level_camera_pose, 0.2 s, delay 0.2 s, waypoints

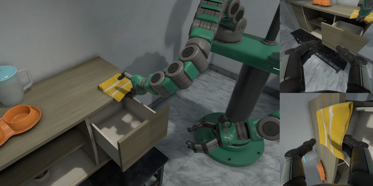R -88 572 753, -69 44 57, 34 90 -28, 54, tips 0 -36 145, 12 35 147, -12 35 147. L 174 581 454, -90 39 18, 20 1 98, 50, tips 0 34 146, 12 -33 146, -12 -33 147. Camera 1407, -1 64 77, 100 2 0
R478643438431544557534590472054t500500500i500500500m500500500 L544645363410539518520501598050t500500500i500500500m500500500

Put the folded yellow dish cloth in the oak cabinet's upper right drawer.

R478644438431544557534590472041t500508500i500493500m500493500 Lt500499500m500499500
